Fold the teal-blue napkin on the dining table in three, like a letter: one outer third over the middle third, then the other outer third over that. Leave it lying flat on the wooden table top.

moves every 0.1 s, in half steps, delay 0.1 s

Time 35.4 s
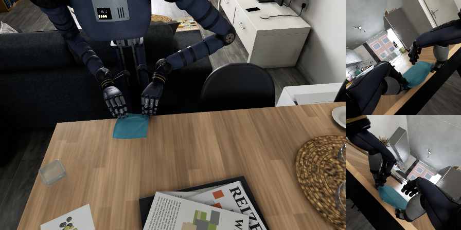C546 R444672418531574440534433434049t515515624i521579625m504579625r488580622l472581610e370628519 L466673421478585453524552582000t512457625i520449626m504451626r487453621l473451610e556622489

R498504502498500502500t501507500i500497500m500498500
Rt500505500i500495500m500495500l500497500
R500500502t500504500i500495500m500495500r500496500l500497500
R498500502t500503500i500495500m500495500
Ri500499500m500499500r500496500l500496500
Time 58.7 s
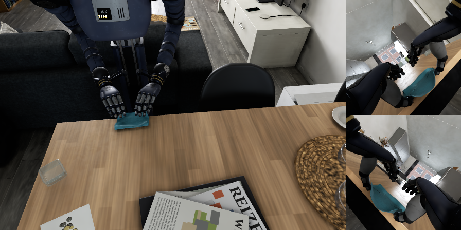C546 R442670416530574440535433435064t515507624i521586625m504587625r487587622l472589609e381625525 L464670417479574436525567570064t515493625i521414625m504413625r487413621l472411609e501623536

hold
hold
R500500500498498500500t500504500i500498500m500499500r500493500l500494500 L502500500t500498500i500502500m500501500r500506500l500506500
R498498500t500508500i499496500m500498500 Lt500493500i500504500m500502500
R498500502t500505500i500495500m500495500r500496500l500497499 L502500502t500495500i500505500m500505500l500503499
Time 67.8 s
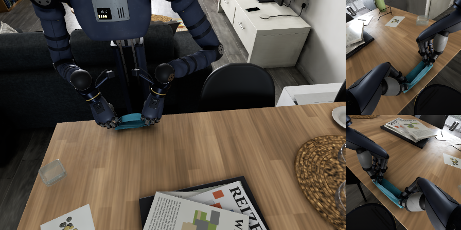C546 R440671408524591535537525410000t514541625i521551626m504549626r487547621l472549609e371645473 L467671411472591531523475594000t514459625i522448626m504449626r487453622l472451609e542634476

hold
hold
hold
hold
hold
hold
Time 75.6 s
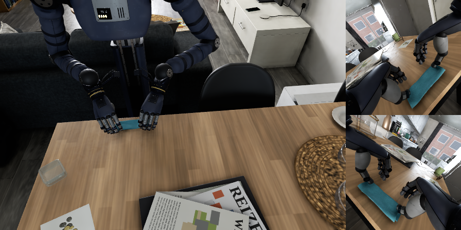C546 R441672401527595485536476410026t515526624i521567625m504567625r487568621l472570609e363641487 L467672404476595482523524594026t515474624i521433625m504433625r487432622l472431609e540633494

R500510500500500500500 L498510500
hold
hold
hold
R500492500 L500490500
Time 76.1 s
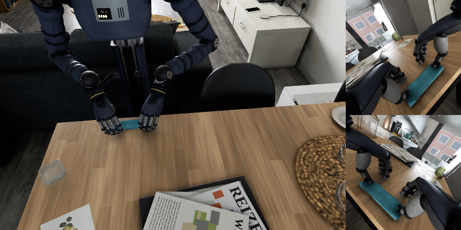C546 R441674401527595485537476410026t515526624i521567625m504567625r487568621l472570609e362641487 L467674404476595482523524594026t515474624i521433625m504433625r487432622l472431609e540633495

R500480500t500496500i500504500m500505500r500504500l500505500 L500480500498500500500t500505501i500495500m500495500r500495500l500495500
R500466500498500500500t500493500i500507500m500507500r500507500l500507500 L502468500496500499500t500507500i500493500m500493500r500493500l500493500
R498456500494500499500m500506500 L504456501494500499500
R487442492490500499500e485496494 L515442496490500499500t500503500
R472434484488500500500e470494484 L528434488488500498500
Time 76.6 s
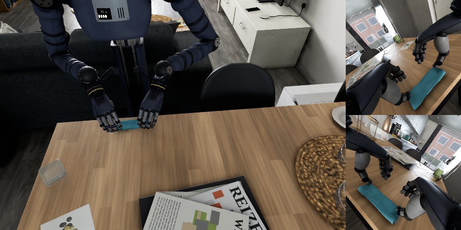C546 R441667401528595483537474411038t515521624i521574625m504573625r487574621l472576609e362641487 L467667404476595479523527594038t515480624i521427625m504427625r487426622l472424609e541633495

R455440472486500500500 L545440480488500500500
R442452464486500498500 L560450474486502500500
R437458461488500498500 L567458471486502498500e566446491
R439462461488500500500 L567462471488500498500e560446492
R448470467488500500500 L556470473490500501500e545454498
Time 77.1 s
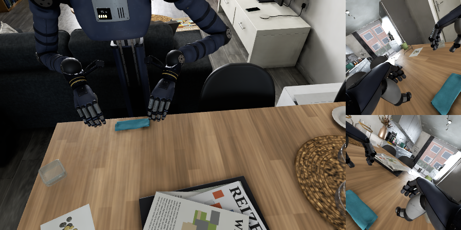C546 R428652393528592472536463415040t515520624i521574625m504574625r487575621l472576609e349637482 L481652398477592467524538589040t515481624i521426625m504426625r487426622l472424609e554623493

R461478476492502499500 L541478481492500501500e530466500
R479488489 L521488491e514484502
R494498497498500500500 Le504496501
hold
hold
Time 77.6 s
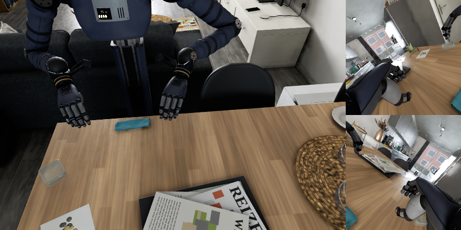C546 R419647387529590466536457417040t515520624i521574625m504574625r487575621l472576609e341632479 L490647393476590462524543587040t515481625i521426625m504426625r487426622l472424609e562615493

hold
hold
hold
hold
hold
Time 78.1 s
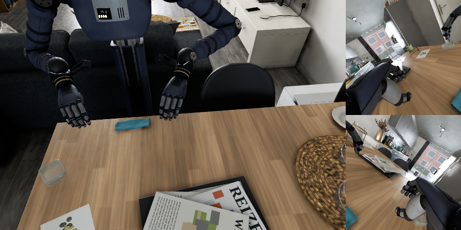C546 R419647387529590466536457417040t515520624i521574625m504574625r487575621l472576609e341632479 L490647393477590462524543587040t515481625i521426625m504426625r487426622l472424609e562615493

hold
hold
hold
hold
hold
hold
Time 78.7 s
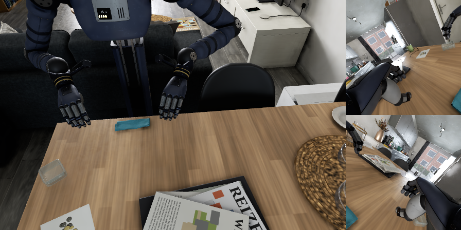C546 R419647387529590466536457417040t515520624i521574625m504574625r487575621l472576609e341633479 L490647393477590462524543587040t515481625i521426625m504426625r487426622l472424609e562615493

hold
hold
hold
hold
hold
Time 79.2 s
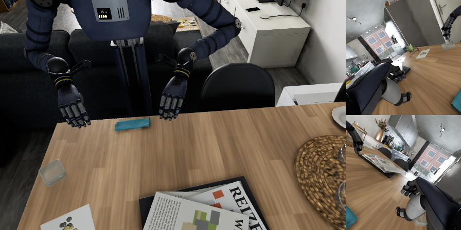C546 R419647387529590466536457417040t515520624i521574625m504574625r487575621l472576609e341633479 L490647393477590462524543587040t515481625i521426625m504426625r487426622l472424609e562615493

done
